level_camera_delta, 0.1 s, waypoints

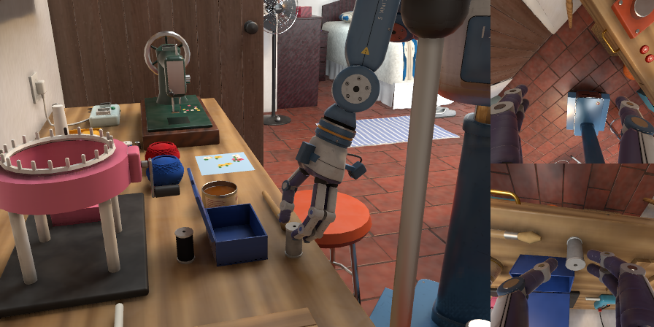R 76 369 658, -38 91 -15, 38 1 -92, 44, tips 0 -31 146, 12 30 147, -12 30 147. L 406 220 296, 0 100 0, -85 0 53, 126, tips 0 75 145, 12 -74 147, -12 -74 147. Camera 424, -1 37 93, 100 2 0

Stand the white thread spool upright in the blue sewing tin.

R500508500500500500499t500500500i500500500m500500500 L500500500500500500500
